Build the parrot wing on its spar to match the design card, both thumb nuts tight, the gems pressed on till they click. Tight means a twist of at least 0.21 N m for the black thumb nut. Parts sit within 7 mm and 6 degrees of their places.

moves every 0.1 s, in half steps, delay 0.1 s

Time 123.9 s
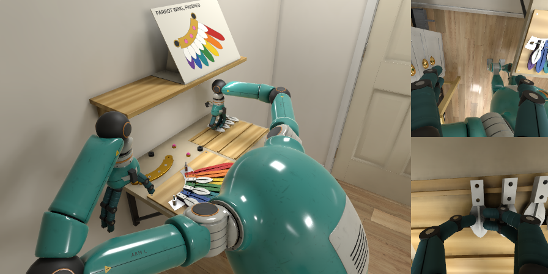C532 R515693574500600500560500580010t500486630i512513631m488513631e581633539 L449637382500600500558500582126t500575645i512426647m488426647e435614318

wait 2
R500498500t500505500i500495500m500496501
R500494500
R500494500t500505500i500495500m500495500
Rt500504500i500495500m500494500
Rt500504500i500495500
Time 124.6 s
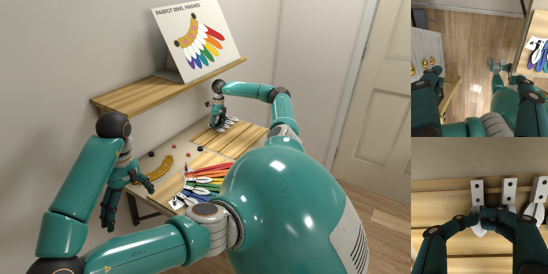C532 R515693574500600500560500580002t500490630i512509631m488509631e581633539 L449637382500600500558500582126t500575645i512426647m488426647e435614318

Rt500499500i500499500m500499500
Rt500502498i500498498m500498498
Rt500505496i500496497m500496497
R500498500t500507495i500495496m500495496
R500492500i500495497
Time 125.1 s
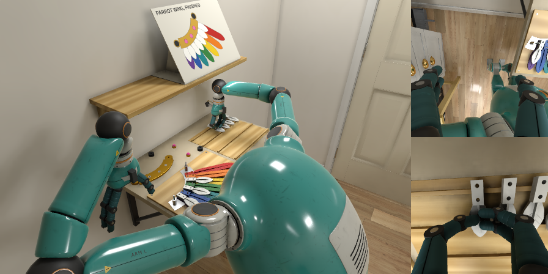C532 R515693574500600500560500580000t500491630i512507631m488507631e581633539 L449637382500600500558500582126t500575645i512426647m488426647e435614318

R500484500i500494497m500494497
R501478498
R500478500
R500482500
hold
